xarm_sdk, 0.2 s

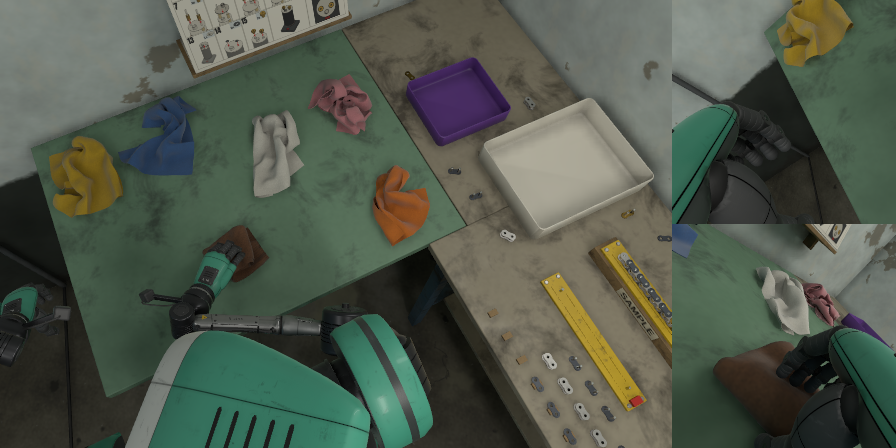R 455 -33 849, 29 -28 -91, 65 -64 40, 53, tips 15 13 125, 21 81 126, 4 81 125, -12 82 121, -27 83 109. L 454 319 984, 0 0 -100, -100 -2 0, 59, tips 14 -9 124, 21 -84 125, 4 -84 125, -13 -85 122, -28 -87 109. Base. Camera -27 -108 2042, 35 -16 -92, -43 -90 0
right.set_servo_cartesian([454.8, -32.6, 849.2, 156.2, -0.3, 45.8])
right.set_gripper_position(471)
right.move_thumb(15.1, 12.6, 124.6)
right.move_index(21.0, 80.7, 125.6)
right.move_middle(4.0, 80.8, 125.2)
right.move_ring(-12.4, 81.5, 121.5)
right.move_little(-27.4, 83.0, 109.0)
left.set_servo_cartesian([453.5, 319.1, 983.6, -180.0, 0.3, -89.1])
left.set_gripper_position(526)
left.move_thumb(14.5, -9.5, 124.2)
left.move_index(21.3, -83.8, 125.5)
left.move_middle(4.3, -84.0, 125.2)
left.move_ring(-12.5, -85.1, 121.7)
left.move_little(-27.9, -87.0, 109.5)
base.move(0.0, 0.0, 0.0)

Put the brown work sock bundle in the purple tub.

right.set_servo_cartesian([455.7, -34.3, 848.1, 154.0, 0.0, 45.8])
right.set_gripper_position(432)
right.move_thumb(15.2, 14.6, 124.6)
right.move_index(21.0, 79.1, 125.6)
right.move_middle(4.0, 78.8, 125.2)
right.move_ring(-12.4, 79.5, 121.5)
right.move_little(-27.4, 81.0, 109.0)
left.set_servo_cartesian([453.5, 319.2, 983.6, -180.0, 0.3, -89.1])
left.set_gripper_position(528)
left.move_thumb(14.6, -9.2, 124.2)
left.move_index(21.3, -84.0, 125.5)
left.move_middle(4.3, -84.2, 125.3)
left.move_ring(-12.5, -85.3, 121.8)
left.move_little(-27.8, -87.0, 109.5)
base.move(0.1, 0.1, 0.0)
